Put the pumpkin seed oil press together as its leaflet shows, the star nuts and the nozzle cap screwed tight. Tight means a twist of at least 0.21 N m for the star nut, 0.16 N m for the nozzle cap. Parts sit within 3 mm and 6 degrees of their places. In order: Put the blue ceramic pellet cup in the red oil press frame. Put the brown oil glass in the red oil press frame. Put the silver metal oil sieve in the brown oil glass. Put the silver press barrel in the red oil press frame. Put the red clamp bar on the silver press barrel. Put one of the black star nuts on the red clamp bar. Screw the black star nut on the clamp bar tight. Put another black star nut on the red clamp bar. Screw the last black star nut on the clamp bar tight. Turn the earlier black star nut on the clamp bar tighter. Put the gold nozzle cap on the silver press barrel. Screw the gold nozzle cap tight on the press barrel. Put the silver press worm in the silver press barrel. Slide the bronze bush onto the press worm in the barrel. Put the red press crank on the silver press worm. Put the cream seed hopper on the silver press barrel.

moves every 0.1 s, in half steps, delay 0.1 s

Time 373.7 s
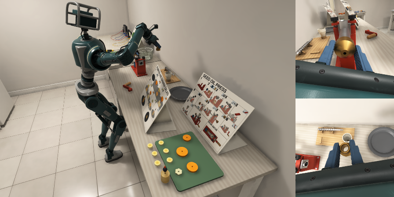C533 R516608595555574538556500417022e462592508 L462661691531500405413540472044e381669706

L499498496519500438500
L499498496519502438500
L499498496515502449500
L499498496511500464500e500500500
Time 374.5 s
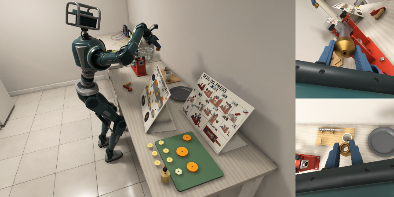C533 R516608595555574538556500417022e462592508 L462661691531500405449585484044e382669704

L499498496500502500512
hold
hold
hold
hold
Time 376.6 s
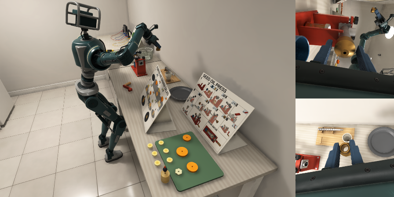C533 R516608595555574538556500417022e462592508 L462660691531500405488401496056e376664712

L500498500469500595500
L500498500468500594500e493486518
L500500500469500595500
L500500500469500595500
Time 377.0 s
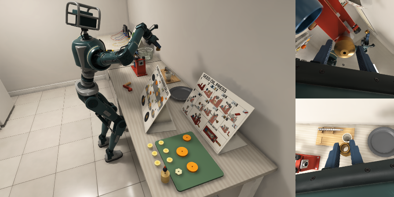C533 R516608595555574538556500417022e462592508 L462660691531500405557420519056e375661716

L500498500469500593500
L500500500469500595500
L500500500469500595500
L498500501469500595500e495480516
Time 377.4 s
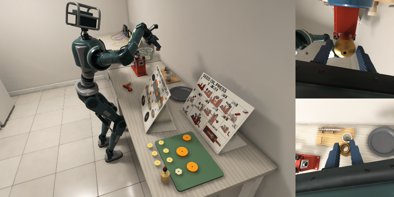C533 R516608595555574538556500417022e462592508 L462660691531500405595494531056e374659719

L498500501469500595500
L500500500470500594500
L500502500469500595500
L500500500471500591500
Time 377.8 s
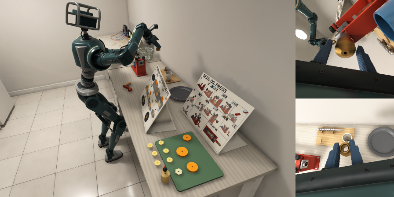C533 R516608595555574538556500417022e462592508 L462661691531500405572565523056e373655722

L500500500476500575500
L500500500482500553500
L500500500491500529500
hold
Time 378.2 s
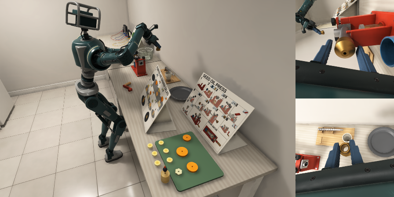C533 R516608595555574538556500417022e462592508 L462661691531500405533594510056e373652723

L500500500500500500500
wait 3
L500500500500500500493
hold
L500500500500500500493
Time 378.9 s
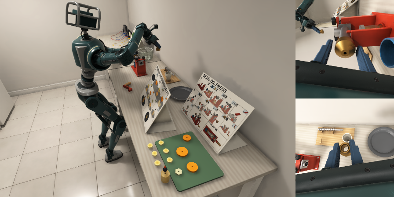C533 R516608595555574538556500417022e462592508 L462661691531500405529595510050e373652723

hold
L499498498500500500493
Le498494504
hold
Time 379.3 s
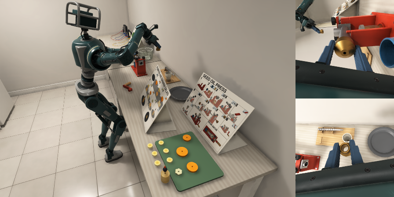C533 R516608595555574538556500417022e462592508 L462661691531500405529595510044e373652723

L499498498500500500504
hold
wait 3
L499498498505500484500
L499500498511500467500
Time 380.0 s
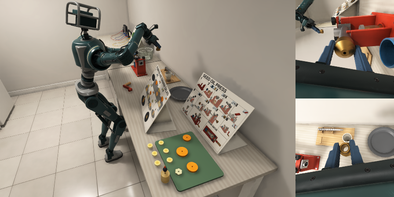C533 R516608595555574538556500417022e462592508 L462661691531500405529595509044e373651724

L499500498514500452500
L499500498519500441500
L499498498521500434500
L499498498523500433500
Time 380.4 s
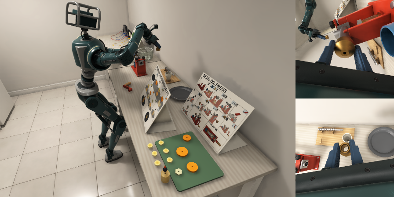C533 R516608595555574538556500417022e462592508 L462661691531500405559578519044e373653722

L500498500521500432500
L500498500520500433500e504508495
L499498498521500434500
L499498498521500434500
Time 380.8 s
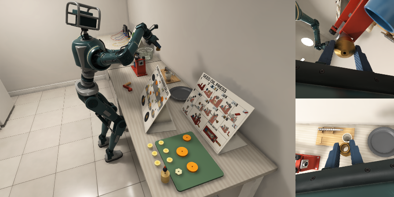C533 R516608595555574538556500417022e462592508 L462661691531500405589535529044e373656721

L499498498521502432500
L500498500521502432500
L500498500521502434500
L499498498521500434500
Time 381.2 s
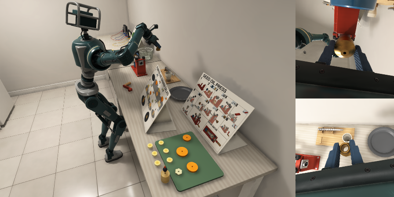C533 R516608595555574538556500417022e462592508 L462661691531500405594488531044e374659719

L499498498521500432500
L499498498521502432500
L500498500521502434500e505504494
L500498500521500434500
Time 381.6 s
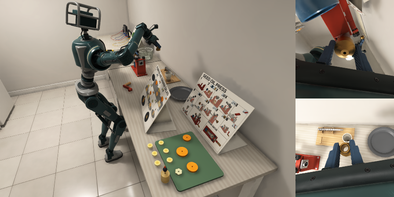C533 R516608595555574538556500417022e462592508 L462660691531500405571433523044e375661716

L500498500521500432500
L499498498521500434500
L500498500516500448500
L500498500513502463500
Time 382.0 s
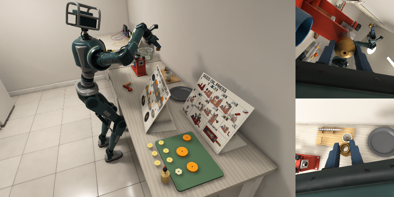C533 R516608595555574538556500417022e462592508 L462660691531500405535407511044e376663714

L500498500506500478500
hold
hold
hold
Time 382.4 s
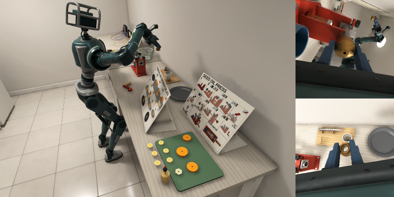C533 R516608595555574538556500417022e462592508 L462660691531500405511401503044e376664713

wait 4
L500496500505500486500
L500496500510500470500
L500498500514500452500
L500498500519500438500
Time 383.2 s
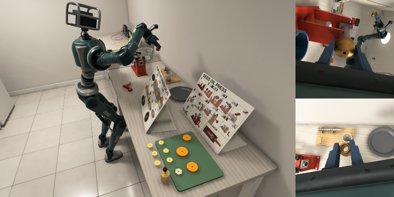C533 R516608595555574538556500417022e462592508 L462660691531500405496400498044e376664713

L500498500521500434500e504502495
L500498500521500434500
L500498500520500433500
L500498500520500433500
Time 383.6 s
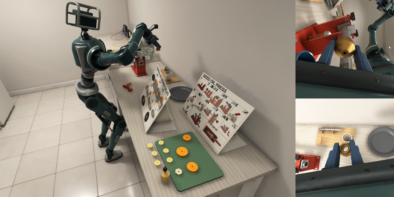C533 R516608595555574538556500417022e462592508 L462660691531501405454413484044e377665711

L500498500520502433500
L500498500520502433500
L502498499520500433500
L502498499520500433500
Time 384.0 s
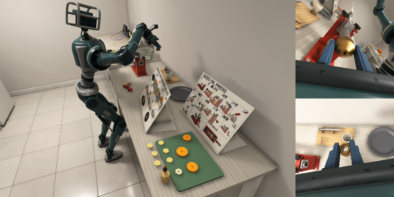C533 R516608595555574538556500417022e462592508 L462661691531500405415456472044e379667709

L502498499521500432500
L502498499521500432500
L502498499521502434500e505502496
L500498497521502434500
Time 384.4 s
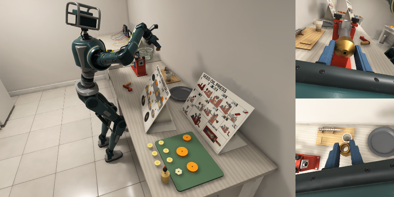C533 R516608595555574538556500417022e462592508 L462661691531500405405509469044e380668706

L499498498521500434500
L499498498520500433500
L500498500521502432500
L500498500521500434500
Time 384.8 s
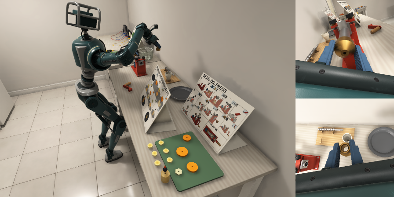C533 R516608595555574538556500417022e462592508 L462661690531500405423559475044e381669705

L500498500516500448500
L500498500513500463500
L500498500506500481500
hold
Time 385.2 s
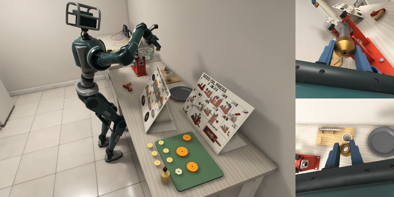C533 R516608595555574538556500417022e462592508 L462661690531500405449584483044e382670703

hold
L500498500500500500515
L500498500500500500512
L500502500500500500500
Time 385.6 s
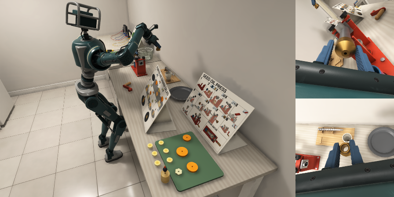C533 R516608595555574538556500417022e462592508 L462660690531500405450585484053e382670703

hold
hold
L499500498
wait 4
L500502500
hold
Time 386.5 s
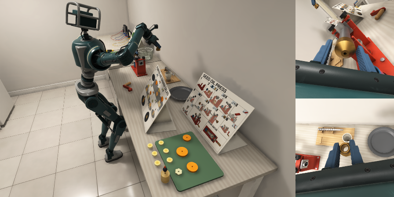C533 R516608595555574538556500417022e462592508 L462661690531500405449585484056e382670703

hold
hold
L500500500493500520500
L500500500485500544500
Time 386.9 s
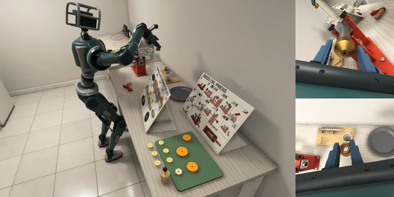C533 R516608595555574538556500417022e462592508 L462661690531500405448583483056e382670703

L500500500479500568500e492492513
L500500500472500586500
L500500500469500593500
L500500500470500594500
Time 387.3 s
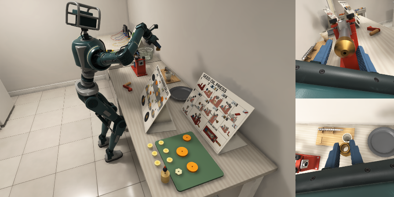C533 R516608595555574538556500417022e462592508 L462661690531500405416547473056e381669705

L499498498469500595500
L499498498469500595500
L500500500469500595500e492490516
L500500500468500594500
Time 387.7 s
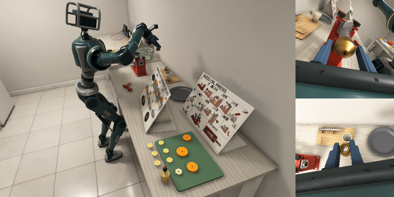C533 R516608595555574538556500417022e462592508 L462660690531500405412463471056e379668707

L500500500469500595500
L500500500470500594500
L500500500469500595500
L500500500469500595500e493488518
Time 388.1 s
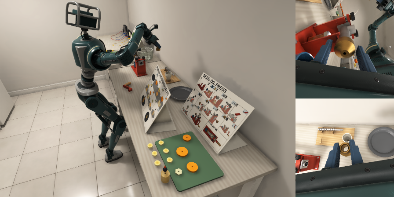C533 R516608595555574538556500417022e462592508 L462660690531500405461409487056e378666710

L500500500469500595500
L500500500469500595500
L500498500469500595500
L500498500469500595500
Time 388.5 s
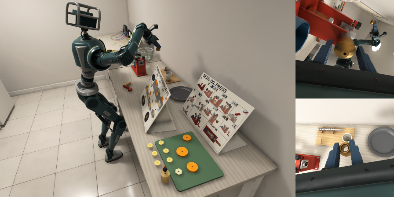C533 R516608595555574538556500417022e462592508 L463660690531500405533406510056e376664713

L500500500468500594500e493484518
L500500500468500594500
L500500503470500594500
L498502501470500594500
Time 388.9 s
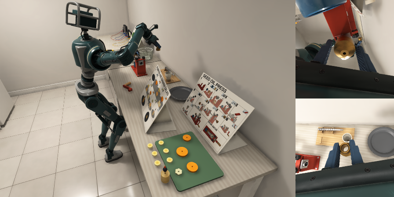C533 R516608595555574538556500417022e462592508 L463660690531500405586457528056e375660717

L500500500469500595500
L502500499469500595500
L500500500469500595500e496480515
L500500500469500595500
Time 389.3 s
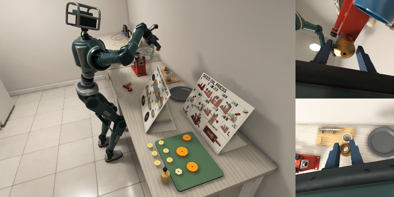C533 R516608595555574538556500417022e462592508 L463661690531500405590532529056e374657719

L500500500470500594500
L500500500472500593500
L499500498476500575500
L500500500482500553500
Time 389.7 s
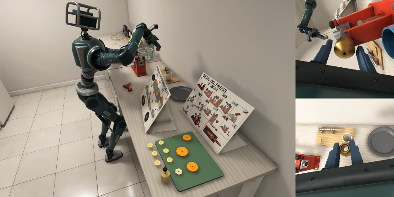C533 R516608595555574538556500417022e462592508 L463661690531500405546587515056e374653722

L500500500491500529500
hold
hold
hold
L500500500500500500493
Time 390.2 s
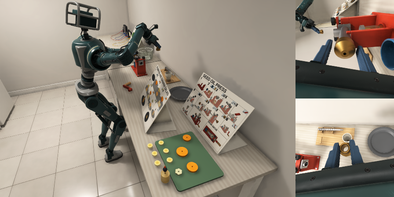C533 R516608595555574538556500417022e462592508 L463661690531500405529595510056e373652723

hold
L500500500500500500493
hold
L500500500500500500493
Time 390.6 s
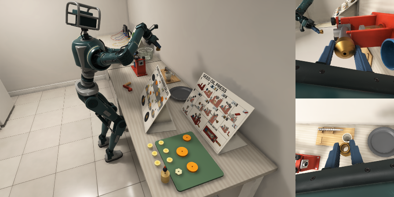C533 R516608595555574538556500417022e462592508 L463661690531500405529595510043e373652723

hold
hold
hold
L500500500500500500493
L500500500500500500504
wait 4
L500500500504500485500
L500500500509500468500
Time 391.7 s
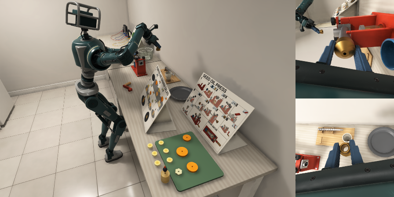C533 R516608595555574538556500417022e462592508 L463661690531500405530595510042e373652723

L498500501514500452500e499504498
L498500501519500438500
L500500500521500434500
L500500500521500434500
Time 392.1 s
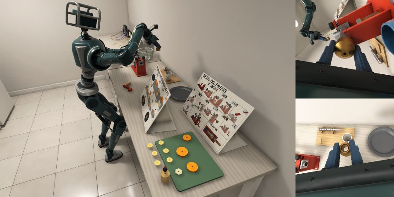C533 R516608595555574538556500417022e462592508 L463661690531500405565573521042e373653722

L500500500521500434500
L500500500520500433500
L498500501521500432500
L498500501521500434500
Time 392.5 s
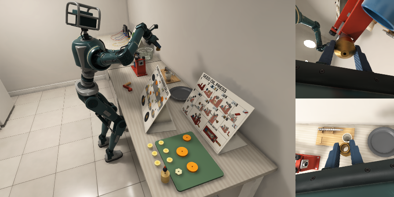C533 R516608595555574538556500417022e462592508 L463661690531500405591528530042e374657720

L498500501521502434500
L500500500523502433500e505506494
L498498501521502432500
L498498501521502432500
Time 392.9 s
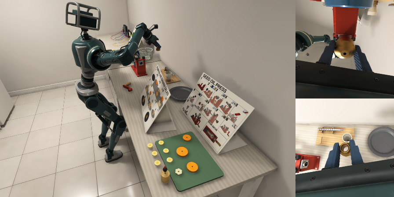C533 R516608595555574538556500417022e462592508 L463661690531500405593482531042e374659718

L498498501521500434500
L500498503521500434500
L498498501523502433500
L498500501523502433500
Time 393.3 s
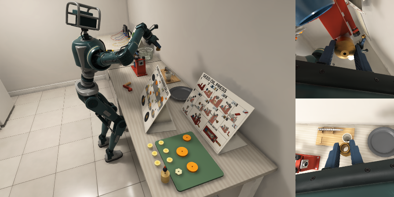C533 R516608595555574538556500417022e462592508 L463660690531500405567429522042e375662716

L498498501521502434500e504504495
L498498501519500436500
L498500501518500447500
L498500501513502463500
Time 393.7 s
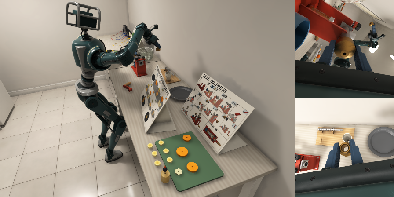C533 R516608595555574538556500417022e462592508 L463660690531500405529405509042e376664714

L498500501506502481500
hold
hold
L498500501504500485500
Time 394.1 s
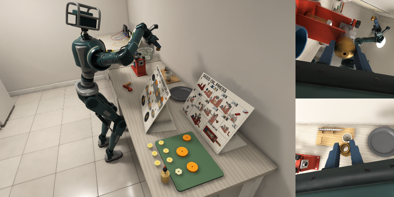C533 R516608595555574538556500417022e462592508 L463660690531500405512401504042e376664713

L498500501509500468500
L498498501515500454500
L498498501519500441500
L498498501521500434500
